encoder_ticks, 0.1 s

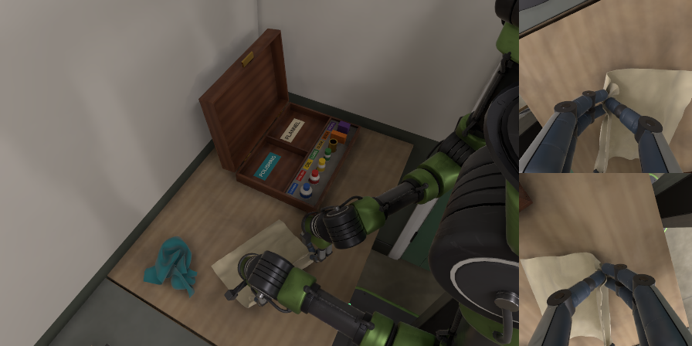R joints -58 -11 101 -38 -83 -98, 300 16 73, -3 1 -100, -93 37 3, 0, tips 0 -9 146, 12 3 147, -12 4 148. L joints -3 -21 109 15 -55 154, 375 187 74, -6 3 -100, 91 -40 -7, 0, tips 0 8 146, 12 -5 148, -12 -5 147. Torso joints 791. Base. Camera 190 446 983, 33 -52 -79, -87 -50 -3
1386,1919,3199,1620,1099,933,0,0,-9,146,12,3,147,-12,4,148,2015,1814,3288,2213,1421,3806,0,0,8,146,12,-5,148,-12,-5,147,791,0,0,2048

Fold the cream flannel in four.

1349,1915,3188,1619,1088,971,0,0,0,142,12,-5,144,-12,-5,144,2034,1781,3296,2231,1441,3774,0,0,-2,142,12,4,144,-12,3,144,791,0,0,2048
